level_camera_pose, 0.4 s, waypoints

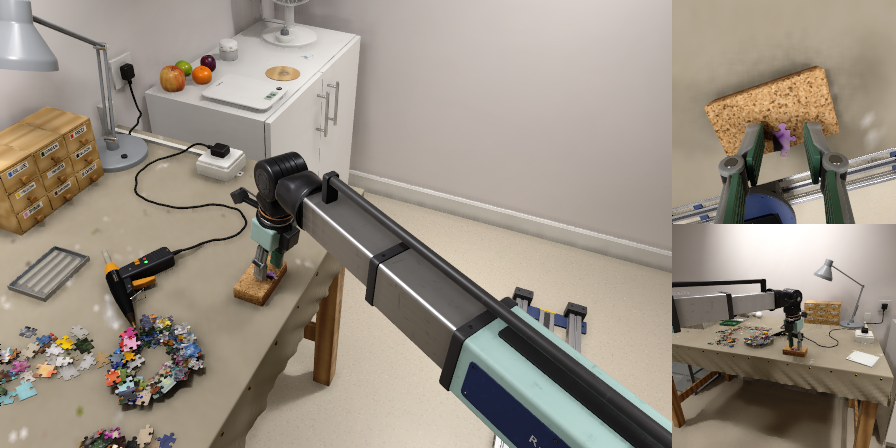R -90 714 744, -13 99 9, 60 0 80, 34. Camera 764, 4 63 78, 100 -6 0
R478678436487599509560500580034

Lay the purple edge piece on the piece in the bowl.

R478680436488599509560500580024
